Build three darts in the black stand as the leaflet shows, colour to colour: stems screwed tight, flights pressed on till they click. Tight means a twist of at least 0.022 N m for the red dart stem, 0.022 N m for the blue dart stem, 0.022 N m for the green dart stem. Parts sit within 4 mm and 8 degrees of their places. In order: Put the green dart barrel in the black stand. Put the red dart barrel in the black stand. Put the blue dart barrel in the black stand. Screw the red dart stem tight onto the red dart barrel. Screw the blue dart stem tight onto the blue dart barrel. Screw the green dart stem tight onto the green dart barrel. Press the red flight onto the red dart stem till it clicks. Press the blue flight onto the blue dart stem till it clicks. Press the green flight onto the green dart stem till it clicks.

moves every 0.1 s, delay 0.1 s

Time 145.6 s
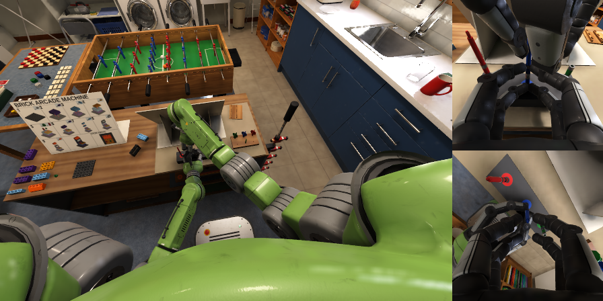C560 R459664350500600500543500590014t519485646i518516647m482515647r482485647e511608293 L455678349482534593598500519004t519510646i518491646m482495646r482508646e443639219

Rt500504500i500495500r500505500
Rt500506500i500494500m500494500r500505500
Rt500506500i500494500m500494500r500505500
Rt500503500i500494500m500495500r500505500
R501500499500504500500t500502499i500497499m500498499r500502499
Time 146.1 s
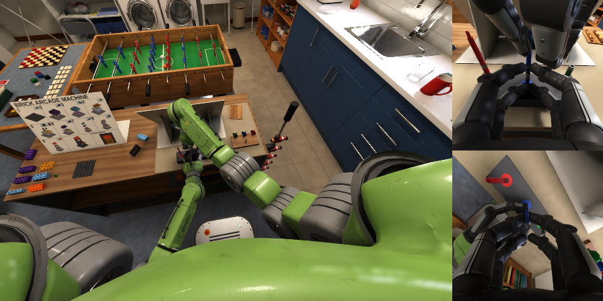C560 R458664350500600500543500590003t519491648i518510648m482507647r482492647e511607294 L455678349482534593598500519004t519510646i518491646m482495646r482508646e443639219

R499500496500524500500t500506497i500492496m500494497r500506497
R496500493500547500500t500510495i500487493m500489494r500511494
R494500493500560500500m500489494
R492499494500563500500t500510496i500487494m500489495r500511495
R491499496500563500500
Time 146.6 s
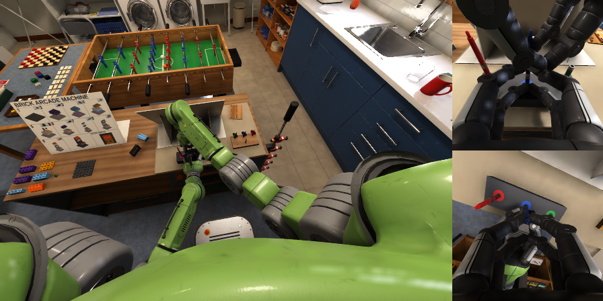C560 R456664348500600500590500545001t519491647i518509647m482505646r482494646e510610293 L455678349482534593598500519004t519510646i518491646m482495646r482508646e443639219

R491499498500563500500
R492499500500564500500
R493499502500564500500
R493499504500563500500
R494499505500563500500 Lt500497499i500506497
